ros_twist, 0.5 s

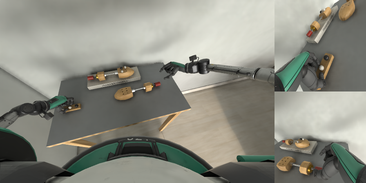R 535 -174 924, -21 72 -66, 96 28 0, 34, tips 15 13 124, 15 80 126, 6 44 74, -10 40 66, -21 39 59. L 346 443 811, 3 0 -100, -94 35 -3, 15, tips 17 -26 106, 17 -68 107, 6 -43 74, -10 -40 66, -22 -39 60. Base. Head 0 54. Camera 87 0 1392, 55 0 -83, 0 -100 0

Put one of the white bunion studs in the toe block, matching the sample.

right_twist: {linear: {x: 0.000, y: 0.000, z: 0.000}, angular: {x: 0.00, y: 0.00, z: 0.00}}
right_gripper: {position: 0.034}
right_thumb: {thumb_x: 0.000, thumb_y: 0.000, thumb_z: 0.000}
right_index: {index_x: 0.000, index_y: 0.000, index_z: 0.000}
right_middle: {middle_x: 0.000, middle_y: 0.000, middle_z: 0.000}
right_ring: {ring_x: 0.000, ring_y: 0.000, ring_z: 0.000}
right_little: {little_x: 0.000, little_y: 0.000, little_z: 0.000}
left_twist: {linear: {x: -0.001, y: -0.007, z: 0.009}, angular: {x: 0.00, y: 0.00, z: 0.00}}
left_gripper: {position: 0.007}
left_thumb: {thumb_x: 0.002, thumb_y: -0.009, thumb_z: 0.002}
left_index: {index_x: 0.003, index_y: 0.014, index_z: 0.001}
left_middle: {middle_x: 0.000, middle_y: 0.000, middle_z: 0.000}
left_ring: {ring_x: 0.000, ring_y: 0.000, ring_z: 0.000}
left_little: {little_x: 0.000, little_y: 0.000, little_z: 0.000}
cmd_vel: {linear: {x: 0.000, y: 0.000}, angular: {z: 0.000}}
head: {pan: 0.00, tilt: 0.00}
